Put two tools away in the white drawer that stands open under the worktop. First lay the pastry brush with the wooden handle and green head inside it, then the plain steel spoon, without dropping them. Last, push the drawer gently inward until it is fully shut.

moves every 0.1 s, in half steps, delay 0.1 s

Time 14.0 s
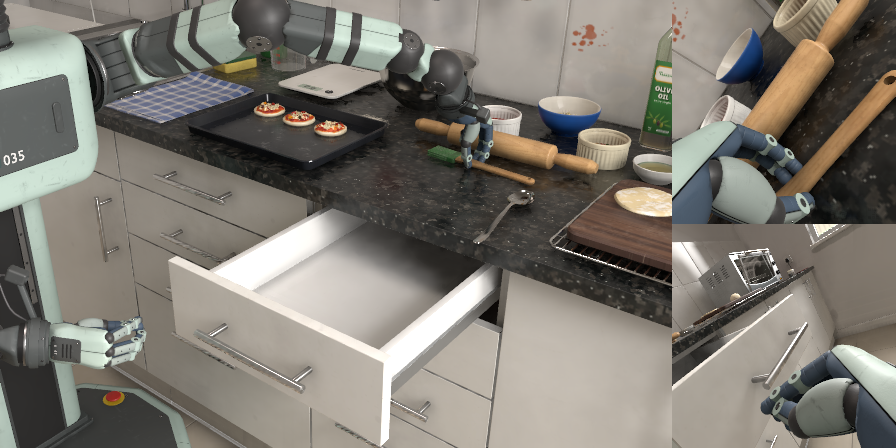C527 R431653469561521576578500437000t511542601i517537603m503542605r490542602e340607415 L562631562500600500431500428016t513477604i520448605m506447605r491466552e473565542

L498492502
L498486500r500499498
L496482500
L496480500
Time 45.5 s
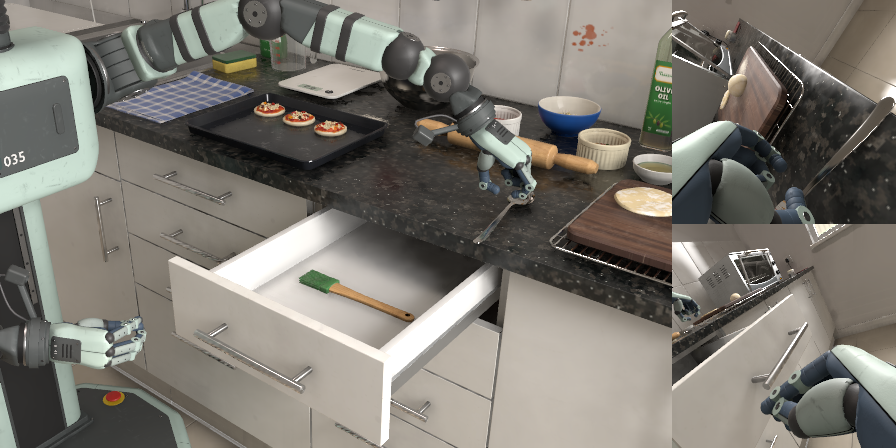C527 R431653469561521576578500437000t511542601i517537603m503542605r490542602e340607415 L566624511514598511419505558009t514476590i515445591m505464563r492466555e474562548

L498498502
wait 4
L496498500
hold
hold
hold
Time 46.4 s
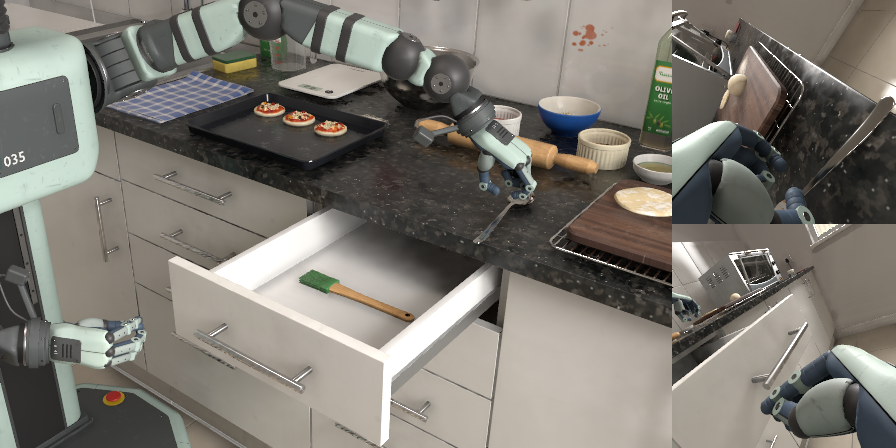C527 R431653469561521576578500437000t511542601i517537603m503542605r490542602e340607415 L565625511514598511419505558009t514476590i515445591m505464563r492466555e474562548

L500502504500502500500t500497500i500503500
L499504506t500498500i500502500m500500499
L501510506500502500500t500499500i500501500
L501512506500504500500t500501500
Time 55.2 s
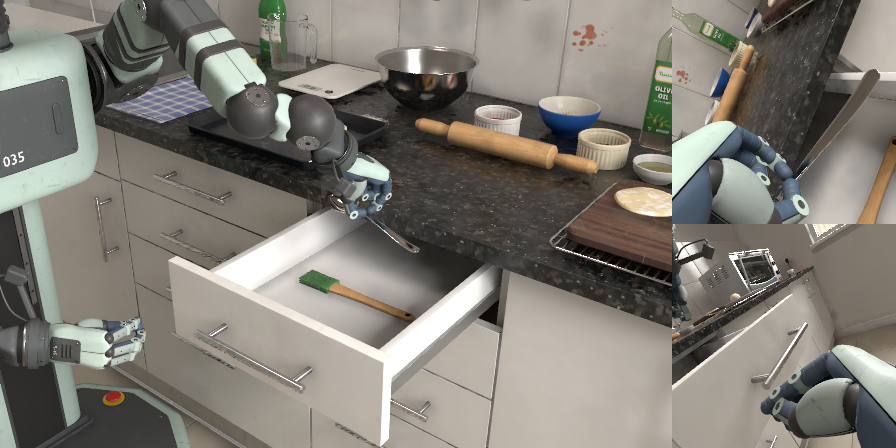C527 R431653469561521576578500437000t511542601i517537603m503542605r490542602e340607415 L511627499495598517419506442000t515469590i516456591m505463554r492464548e443553516

L466524497500472502500
L470528495500474500500
L474530496500480500500
L478532498500486500500
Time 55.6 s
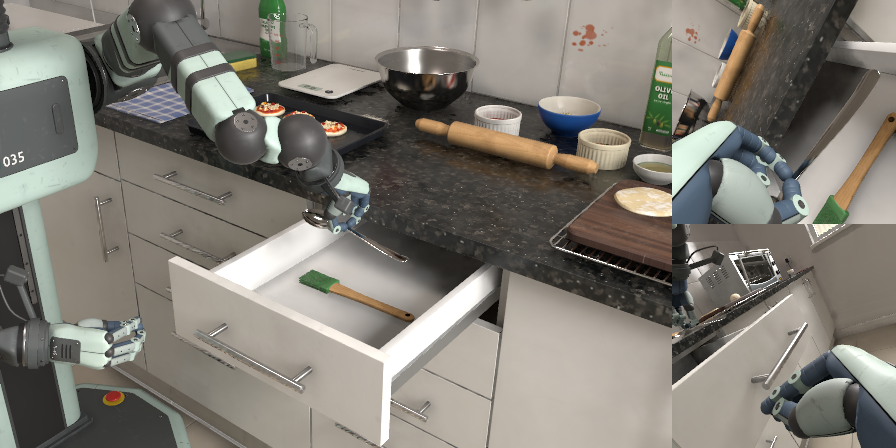C527 R431653469561521576578500437000t511542601i517537603m503542605r490542602e340607415 L503632497491598515432505427000t515469590i516456591m505463554r492464548e442559512

L482536502500492500500
L484538503
L488536503
L492536503
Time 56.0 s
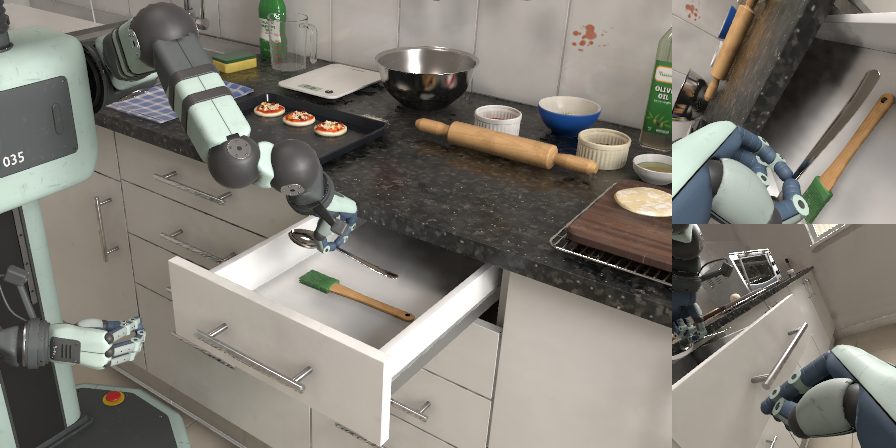C527 R431653469561521576578500437000t511542601i517537603m503542605r490542602e340607415 L499640496490598515437506422000t515469590i516456591m505463554r492464548e442564510

L494538503
L496536502
L496534502
L496532502
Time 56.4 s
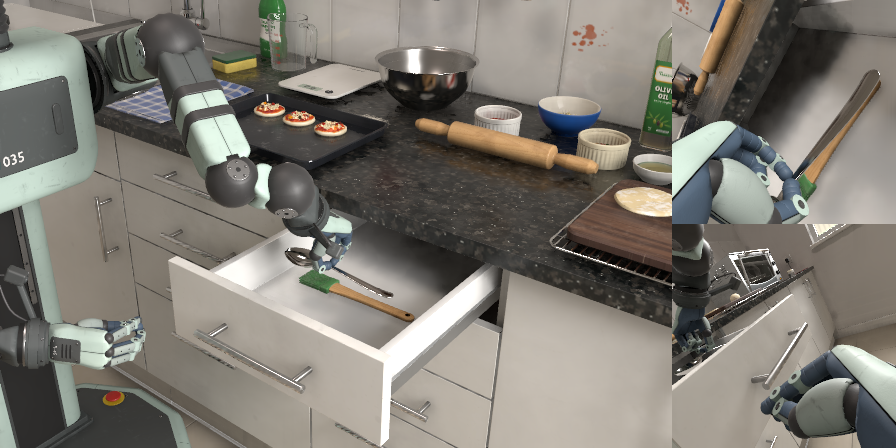C527 R431653469561521576578500437000t511542601i517537603m503542605r490542602e340607415 L498648496490598515437506422000t515469590i516456591m505463554r492464548e444567509

L498530502
L500528502
L500524502
L500522504
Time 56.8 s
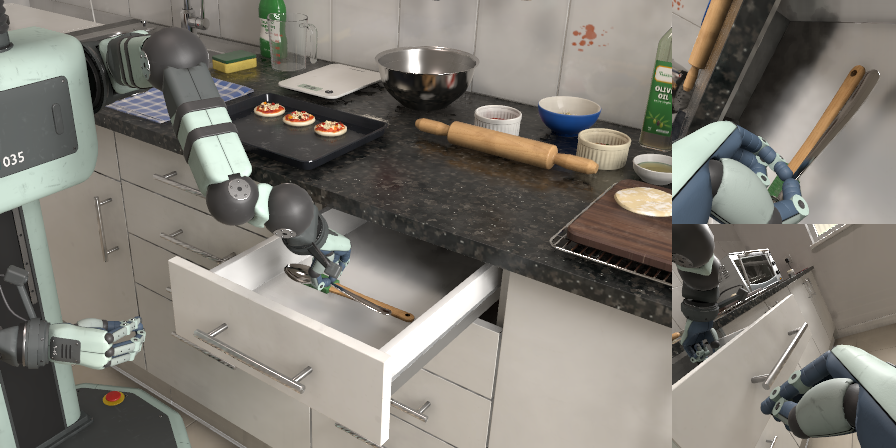C527 R431653469561521576578500437000t511542601i517537603m503542605r490542602e340607415 L498655496490598515437506422000t515469590i516456591m505463554r492464548e445572509

L498518504
L498516504
L498514504
L500510504
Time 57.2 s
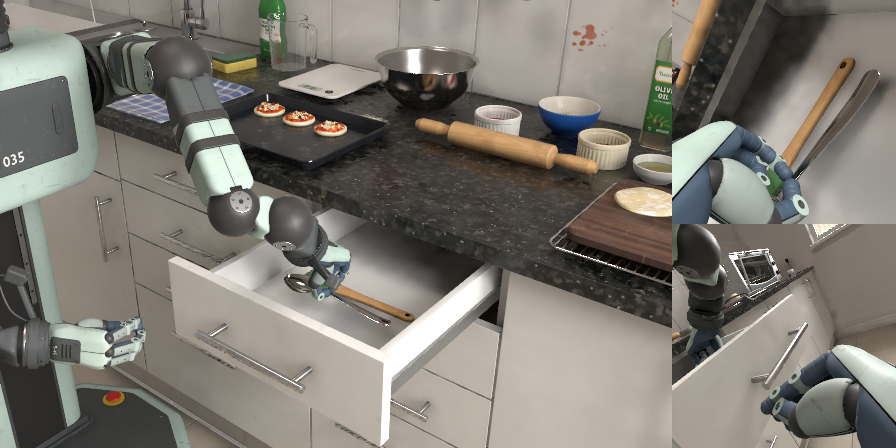C527 R431653469561521576578500437000t511542601i517537603m503542605r490542602e340607415 L498659496490598515437506422000t515469590i516456591m505463554r492464548e446575508

L500508502
L500506502
hold
hold
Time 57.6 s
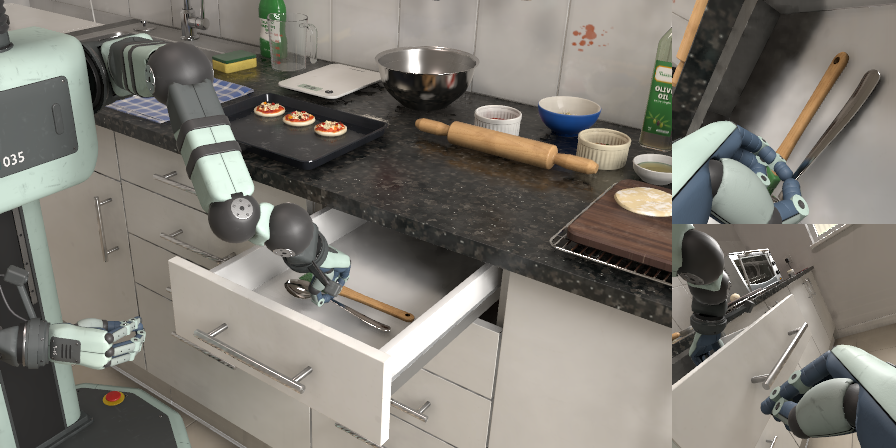C527 R431653469561521576578500437000t511542601i517537603m503542605r490542602e340607415 L498661496490598515437506422000t515469590i516456591m505463554r492464548e447576508

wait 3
L500498504
hold
Li500502500
L500500504
hold
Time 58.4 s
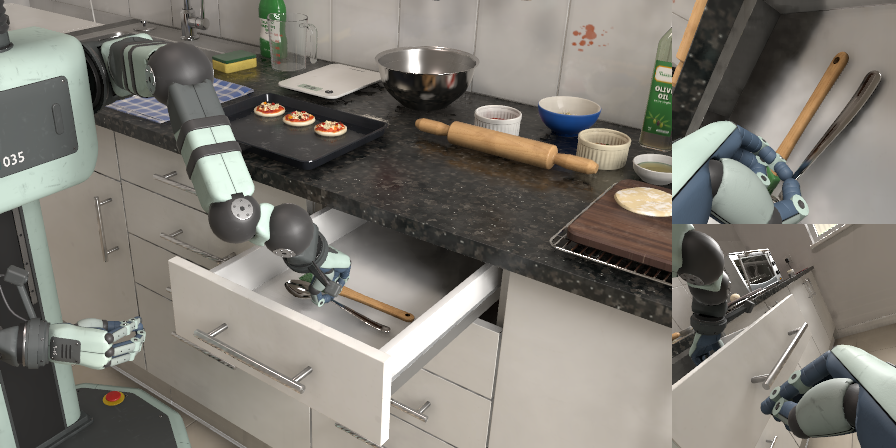C527 R431653469561521576578500437000t511542601i517537603m503542605r490542602e340607415 L498661496490598515437506422000t515468590i516455591m505463554r492464548e447576508

Lt500496498i501503499
L500500504
L500504504
L498506504
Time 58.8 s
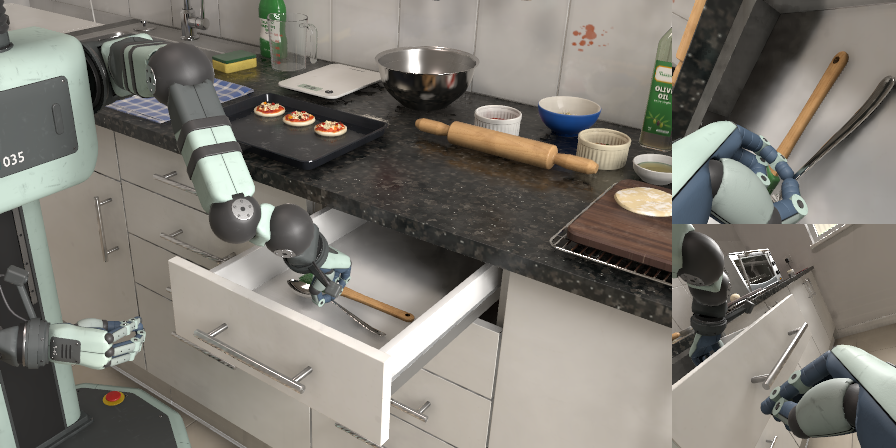C527 R431653469561521576578500437000t511542601i517537603m503542605r490542602e340607415 L498662496490598515437506422000t515468590i516455592m505463554r492464548e447576508

L498504502
L500504502
hold
L500502504
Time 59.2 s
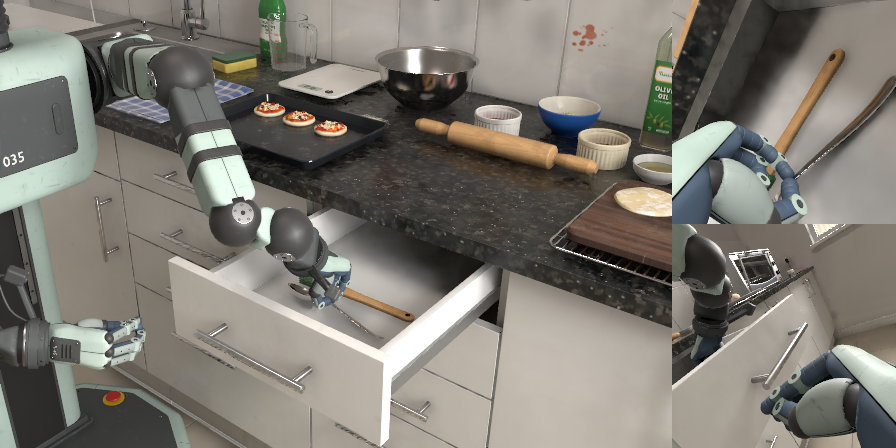C527 R431653469561521576578500437000t511542601i517537603m503542605r490542602e340607415 L498663496490598515437506422000t515467590i516456592m505463554r492464548e447577508

L500502504
hold
L500502504
Lt501496498i500504498
